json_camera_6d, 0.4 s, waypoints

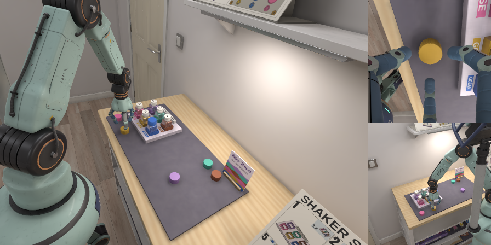R -302 1 978, -11 80 59, 99 14 0, 58, tips 0 -37 146, 32 18 147, -32 19 146. Base. Camera 685, 10 -79 -60
{"arm": {"position": [-0.302, 0.001, 0.978], "rotation": [0.085, -0.589, 0.804, 0.991, 0.136, -0.005], "gripper": 0.058, "thumb": [0.000, -0.037, 0.146], "index": [0.032, 0.018, 0.147], "middle": [-0.032, 0.019, 0.146]}, "base": [0.000, 0.000, 0.000]}

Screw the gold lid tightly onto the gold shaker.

{"arm": {"position": [-0.304, 0.025, 0.999], "rotation": [0.086, -0.595, 0.799, 0.991, 0.134, -0.006], "gripper": 0.059, "thumb": [0.000, -0.038, 0.146], "index": [0.033, 0.019, 0.147], "middle": [-0.032, 0.019, 0.146]}, "base": [0.000, 0.000, 0.000]}
